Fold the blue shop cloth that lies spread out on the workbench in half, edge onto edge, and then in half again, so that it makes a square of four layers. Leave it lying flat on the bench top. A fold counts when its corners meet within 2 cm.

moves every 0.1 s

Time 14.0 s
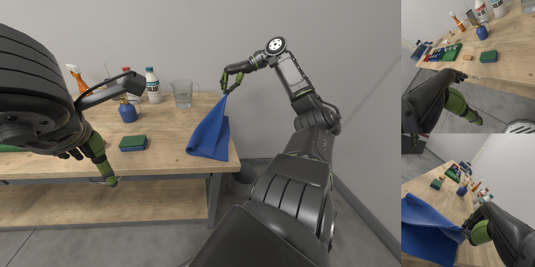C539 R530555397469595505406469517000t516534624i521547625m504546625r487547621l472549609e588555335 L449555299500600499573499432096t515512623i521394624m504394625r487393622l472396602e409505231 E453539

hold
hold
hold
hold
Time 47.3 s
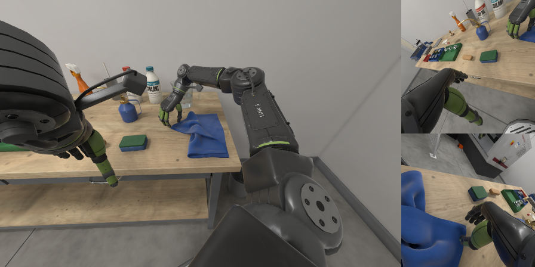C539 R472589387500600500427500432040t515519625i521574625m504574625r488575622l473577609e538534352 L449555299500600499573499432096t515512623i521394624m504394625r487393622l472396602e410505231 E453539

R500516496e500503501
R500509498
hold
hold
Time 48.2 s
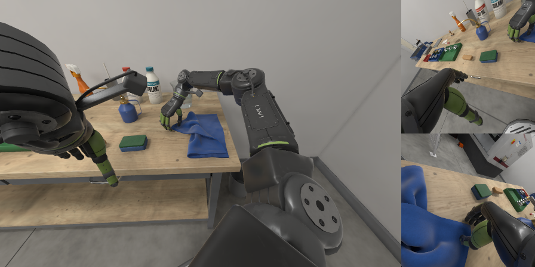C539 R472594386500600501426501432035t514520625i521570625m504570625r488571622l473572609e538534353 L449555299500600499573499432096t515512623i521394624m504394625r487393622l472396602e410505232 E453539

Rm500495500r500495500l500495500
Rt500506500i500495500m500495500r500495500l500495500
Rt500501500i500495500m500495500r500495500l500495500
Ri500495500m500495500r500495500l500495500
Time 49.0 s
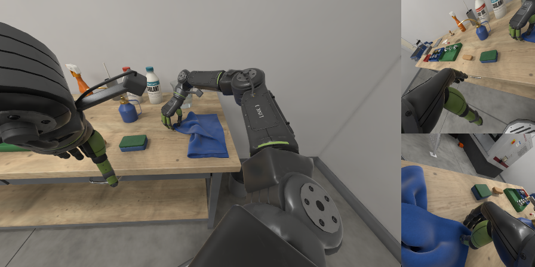C539 R472594386500600501426501432021t514521625i521558626m504556626r488557622l472559609e538534353 L449555299500600499573499432096t515512623i521394624m504394625r487393622l472396602e410505232 E453539

Ri500495500m500494500r500494500l500495500
Ri500494500m500494500r500494500l500495500
Ri500494500m500494500r500494500l500495500
Ri500494499r500495499l501495500
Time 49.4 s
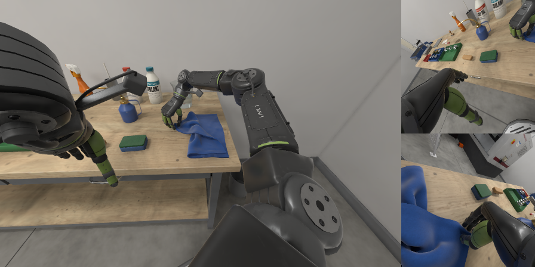C539 R472594386500600501426501432014t514521625i521552626m504549626r488550622l472553609e538534353 L449555299500600499573499432096t515512623i521394624m504394625r487393622l472396602e410505232 E453539

Rt501514498i500494498m500497498l501496500
Rt503532491i499486494m501493496
Rt506547480i498480489m501489493
Rt507545477i495478488m501488493
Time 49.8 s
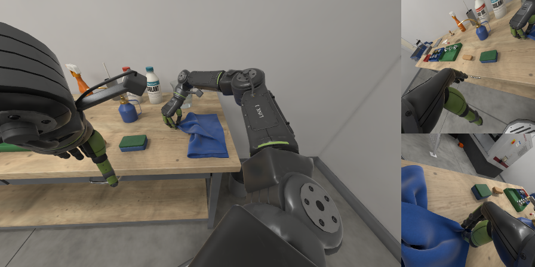C539 R472594386500600501426501432000t515531624i524545624m505547625r488547621l473549609e538534353 L449555299500600499573499432096t515512623i521394624m504394625r487393622l472396602e410505232 E453539

Ri494480489
Rt507542477i496477487
R500501499t507543477
hold
R501501500
Rt507543477
hold
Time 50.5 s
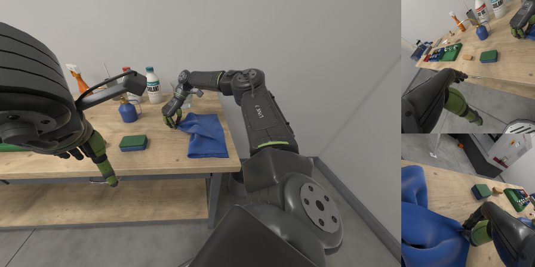C539 R472594386500600500426500432000t514533623i521547624m504548626r488547621l473549609e538535353 L449555299500600499573499432096t515512623i521394624m504394625r487393622l472396602e410505232 E453539

R501501500
Rt507543476
R502501500
hold
R502501500
hold
R502501500
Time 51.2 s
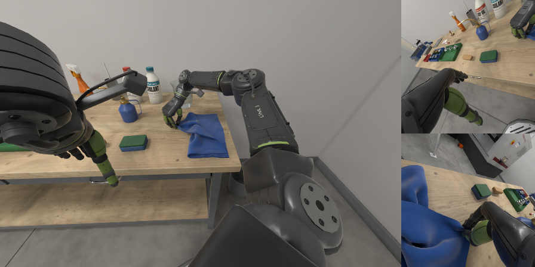C539 R473594386500600500427500432000t514534623i521547625m504548626r488547621l473549609e538535353 L449555299500600499573499432096t515512623i521394624m504394625r487393622l472396602e410505232 E453539

R502500500
R505492500
R510482502500501500500
R516474505499506503500
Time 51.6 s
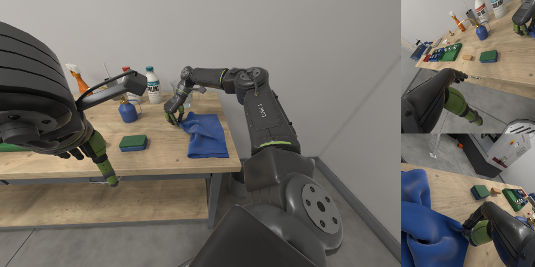C539 R476589387499600500425500433000t514533623i521547625m504548626r488547621l473549609e540533352 L450555299500600499573499432096t515512623i521394624m504394625r487393622l472396602e410505231 E453539

R522471507498511505500
R526473510498513505500
R527476512498513505500
R529480515498514505500
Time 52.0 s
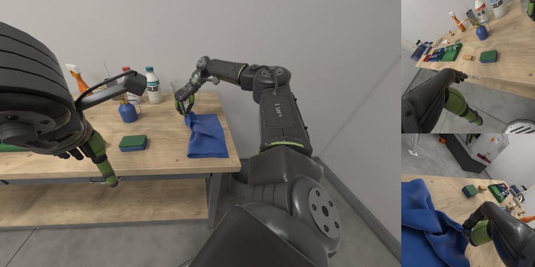C539 R485580392492600498415492447000t514534623i521547625m504548626r488547621l473549609e552532350 L449555299500600499573499432096t515512623i521394624m504394625r487393622l472396602e410505231 E453539

R529485516498514505500
R530489517497513506500
R531493519497513506500
R531498520498514505500
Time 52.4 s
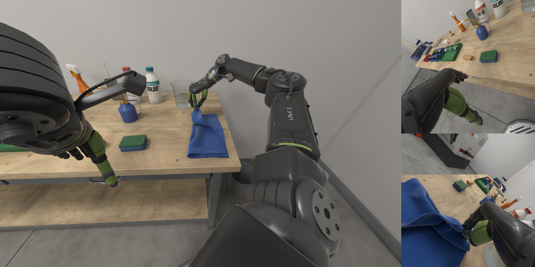C539 R499575401482598497407481469000t513534623i521547625m504549626r488547621l473549609e562535348 L449555299500600499573499432096t515512623i521394624m504394625r487393622l472396602e410505231 E453539

R530503520498514505500
R528509520498514505500
R526514519498513505500
R523519518498513506500
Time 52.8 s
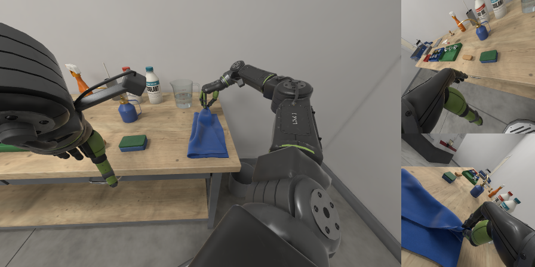C539 R511580410473596498404473489000t513534623i521547625m504549627r488547621l473549609e568540347 L449555299500600499573499432096t515512623i521394624m504394625r487393622l472396602e409505231 E453539

R519523516499513505500
R511522509500508503500
R504517502500503501500
R500509499
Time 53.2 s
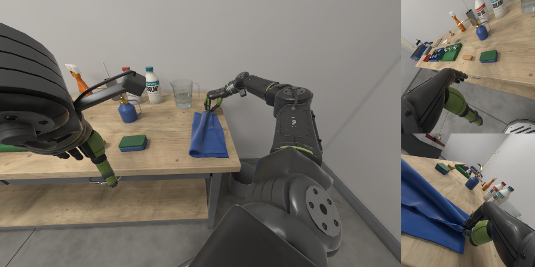C539 R515590414469595500405469499000t512534623i521547625m504549627r488547621l473549609e571545346 L449555299500600499573499432096t515512623i521394624m504394625r487393622l472396602e409505231 E453539

hold
hold
hold
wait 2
R502489498
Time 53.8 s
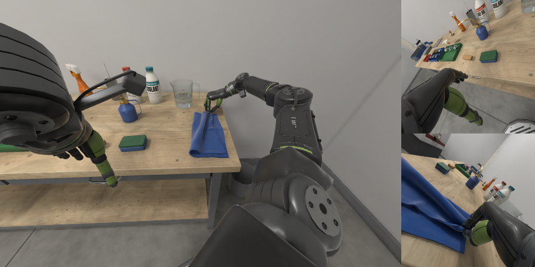C539 R515590414469595500405469499000t512534623i521547625m504549627r488547621l473549609e571545346 L449555299500600499573499432096t515512623i521394624m504394625r487393622l472396602e409505231 E453539

R505481498
R508485499
R510497499
R507509499
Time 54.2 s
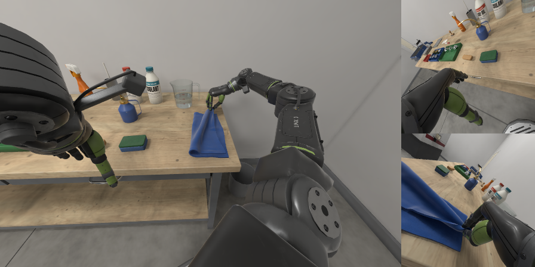C539 R518585414469595500405469499000t512534623i521547625m504549627r488547621l473549609e572544346 L449555299500600499573499432096t515512623i521394624m504394625r487393622l472396602e409505231 E453539

R502516499
R500512499
hold
hold
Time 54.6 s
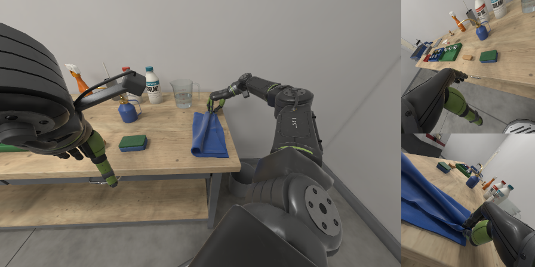C539 R519590414469595500405469499000t512534623i521547625m504549627r488547621l473549609e572545346 L449555299500600499573499432096t515512623i521394624m504394625r487393622l472396602e409505231 E453539

hold
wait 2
Rt508538480i497480489m501488492r499503501l499502501
Rt505519493i499498498m500503498r499513502l498509501
Rt503494500i500519501m500515499r499522501l498521501
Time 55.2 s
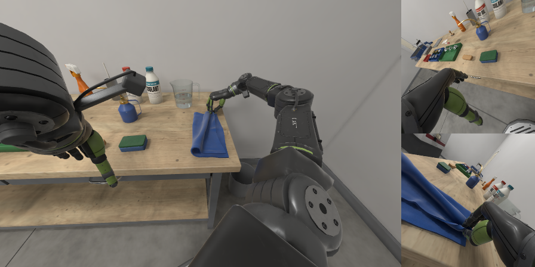C539 R519590414469595500405469499001t512536623i521550625m504553626r487554623l471554610e572545346 L449555299500600499573499432096t515512623i521394624m504394625r487393622l472396602e409505231 E453539

Rt503484501i500525500m500526501r499523500l500523500
Rt503479502i500524499m500522499r501515499l501515499
Rt501486501m500512499r501508499l501508499
Rt500496500i500504500m500502498l501505499
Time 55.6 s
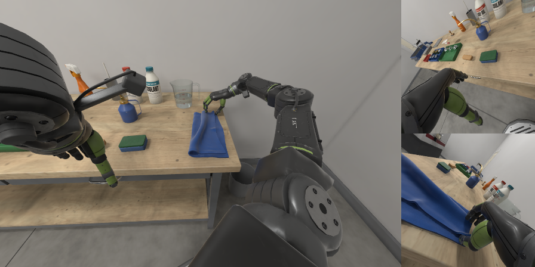C539 R519590414469595500405469499043t516518624i521576624m504576625r487574622l472574610e572545346 L449555299500600499573499432096t515512623i521394624m504394625r487393622l472396602e409505231 E453539

Rm500499500
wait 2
Rt500501500r500497500l500496500
Rt500506500i500498500m500499500r500495500l500495500
R500493498t500510499i500496500m500498500r500496500
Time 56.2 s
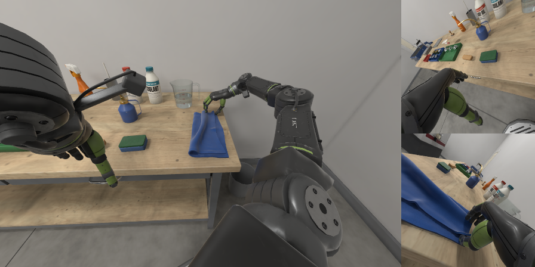C539 R519590414469595500405469499041t515519624i521575625m504575625r487573622l472575609e572545346 L449555299500600499573499432096t515512623i521394624m504394625r487393622l472396602e409505231 E453539

R501484498t500511498i500495499m500497499
R500477498500500498500t500506499m500497499r500498500l500497500
R497475498500499494500t500492501i500503500m500502500r500505500l500504500
R492478496501498490500i500504501r500505500
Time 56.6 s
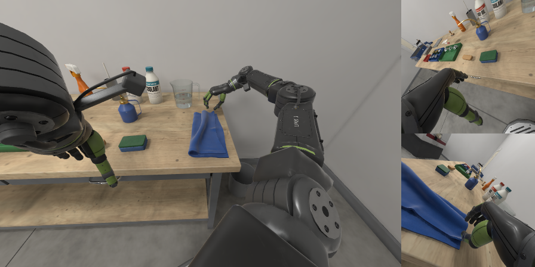C539 R519583414473596500404473499028t515528623i521570624m504572624r487570622l472572609e570542346 L449555299500600499573499432096t515512623i521394624m504394625r487393622l472396602e409505231 E453539

R486484494501498489500i500504501
R482490491500499490500
R479494488500499490500
R479496486501499490500
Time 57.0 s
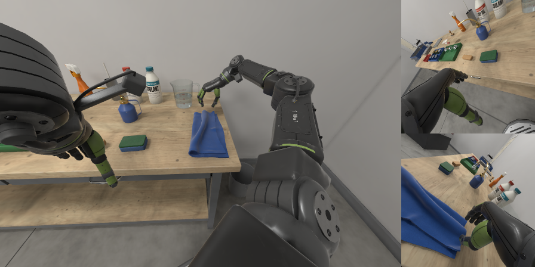C539 R512578411489599500401489496040t515520624i521574625m504575625r487575622l472576609e567537346 L449555299500600499573499432096t515512623i521394624m504394625r487393622l472396602e409505231 E453539

R480498485501499489500
R485498488500499492500
R493498494500499497500
hold
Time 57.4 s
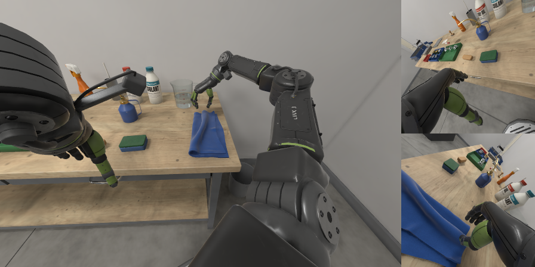C539 R506578407500600500400500495040t515520624i521574625m504575625r487575622l472576609e565533347 L449555299500600499573499432096t515512623i521394624m504394625r487393622l472396602e410505231 E453539

hold
hold
Rt497484500i500493500m500493500r500493500
hold
